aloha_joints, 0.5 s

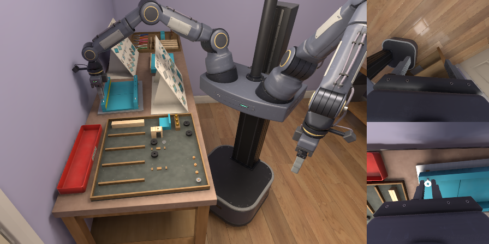R joints 24 53 -21 55 1 61 5, 531 -535 95, 0 1 -100, -65 -76 0, 17. L joints 28 21 4 112 -29 42 -89, 377 370 141, 0 -1 -100, 100 7 0, 90. Torso joints 587. Base. Camera 1025 420 713, -60 -51 -62, -65 76 0
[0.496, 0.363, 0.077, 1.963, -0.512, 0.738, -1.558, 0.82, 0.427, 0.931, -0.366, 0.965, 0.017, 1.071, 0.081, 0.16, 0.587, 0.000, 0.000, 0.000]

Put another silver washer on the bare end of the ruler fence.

[0.496, 0.363, 0.077, 1.963, -0.512, 0.738, -1.558, 0.82, 0.434, 0.949, -0.363, 0.970, 0.019, 1.048, 0.080, 0.11, 0.587, 0.000, 0.000, 0.001]
